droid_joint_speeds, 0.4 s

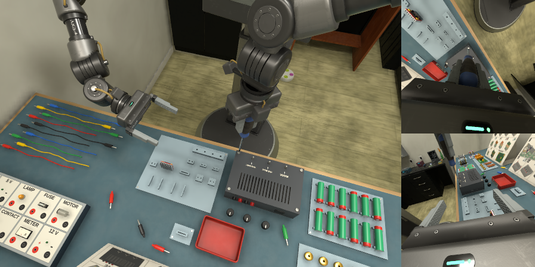R joints 81 39 -123 91 12 40 -113, 513 -85 164, -11 96 -26, 99 11 0, 110. L joints 120 14 -124 121 -54 13 -115, 437 129 225, 0 0 -100, -80 60 0, 29. Torso joints 780. Base. Camera 777 200 719, -45 -28 -85, -50 86 -2

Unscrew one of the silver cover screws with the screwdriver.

[0.00, 0.00, 0.00, 0.00, 0.00, 0.00, 0.00, 0.00, -0.03, -0.01, -0.01, -0.01, 0.00, -0.03, -0.01, 1.00, 0.000, 0.000, 0.000, 0.000]
